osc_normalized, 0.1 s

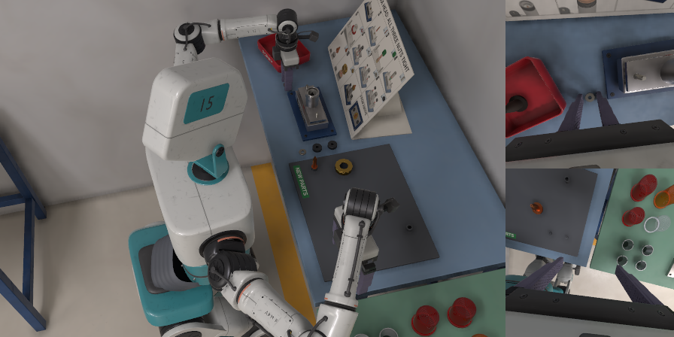R 320 -300 173, 0 0 -100, 0 -100 0, 128. L 446 462 5, 0 0 -100, -12 -99 0, 33. Base. Camera -43 -844 1425, 15 57 -81, 95 -32 -4

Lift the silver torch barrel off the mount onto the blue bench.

[0.000, 0.000, 0.000, 0.000, 0.000, 0.000, -1.00, 0.000, 0.000, 0.029, 0.000, 0.000, 0.000, 0.49, 0.000, 0.000, 0.000]
